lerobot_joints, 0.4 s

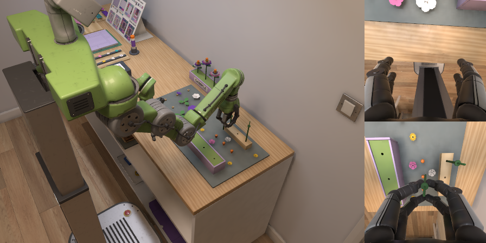R joints -6 54 -28 93 104 166 111, 608 -142 151, 1 0 -100, 100 -2 1, 2, tips 18 -9 146, 18 9 146, -18 6 146, -18 -6 146. L joints -30 -55 81 86 121 146 -119, 312 65 118, 0 0 -100, 0 -100 0, 126, tips 18 74 147, 18 -74 147, -18 -74 147, -18 74 147. Torso joints 756. Base. Camera -178 -898 1180, 42 59 -69, 82 -57 0
{"right_j1.pos": -6.0, "right_j2.pos": 53.9, "right_j3.pos": -27.9, "right_j4.pos": 92.9, "right_j5.pos": 104.2, "right_j6.pos": 165.7, "right_j7.pos": 111.3, "right_grip.pos": 1, "right_thumb_x.pos": 18.3, "right_thumb_y.pos": -9.0, "right_thumb_z.pos": 146.5, "right_index_x.pos": 18.4, "right_index_y.pos": 8.7, "right_index_z.pos": 146.2, "right_middle_x.pos": -18.4, "right_middle_y.pos": 5.9, "right_middle_z.pos": 145.8, "right_ring_x.pos": -18.4, "right_ring_y.pos": -6.3, "right_ring_z.pos": 145.6, "left_j1.pos": -30.0, "left_j2.pos": -55.1, "left_j3.pos": 81.0, "left_j4.pos": 85.8, "left_j5.pos": 121.3, "left_j6.pos": 146.1, "left_j7.pos": -118.7, "left_grip.pos": 100, "left_thumb_x.pos": 18.4, "left_thumb_y.pos": 74.0, "left_thumb_z.pos": 146.6, "left_index_x.pos": 18.4, "left_index_y.pos": -74.1, "left_index_z.pos": 146.5, "left_middle_x.pos": -18.4, "left_middle_y.pos": -74.1, "left_middle_z.pos": 146.5, "left_ring_x.pos": -18.4, "left_ring_y.pos": 74.1, "left_ring_z.pos": 146.5, "t1.pos": 755.7, "forward.pos": 0.0, "left.pos": 0.0, "turn_left.pos": 0.0}

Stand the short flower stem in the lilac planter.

{"right_j1.pos": -11.2, "right_j2.pos": 38.7, "right_j3.pos": -27.5, "right_j4.pos": 109.3, "right_j5.pos": 104.6, "right_j6.pos": 165.1, "right_j7.pos": 116.9, "right_grip.pos": 0, "right_thumb_x.pos": 18.3, "right_thumb_y.pos": -3.9, "right_thumb_z.pos": 143.9, "right_index_x.pos": 18.4, "right_index_y.pos": 1.0, "right_index_z.pos": 143.1, "right_middle_x.pos": -18.4, "right_middle_y.pos": 0.1, "right_middle_z.pos": 142.9, "right_ring_x.pos": -18.4, "right_ring_y.pos": -0.5, "right_ring_z.pos": 142.9, "left_j1.pos": -30.0, "left_j2.pos": -49.2, "left_j3.pos": 68.6, "left_j4.pos": 87.6, "left_j5.pos": 128.6, "left_j6.pos": 136.4, "left_j7.pos": -111.4, "left_grip.pos": 100, "left_thumb_x.pos": 18.4, "left_thumb_y.pos": 74.0, "left_thumb_z.pos": 146.6, "left_index_x.pos": 18.4, "left_index_y.pos": -74.1, "left_index_z.pos": 146.5, "left_middle_x.pos": -18.4, "left_middle_y.pos": -74.1, "left_middle_z.pos": 146.5, "left_ring_x.pos": -18.4, "left_ring_y.pos": 74.1, "left_ring_z.pos": 146.5, "t1.pos": 804.8, "forward.pos": 0.2, "left.pos": 0.1, "turn_left.pos": 0.0}
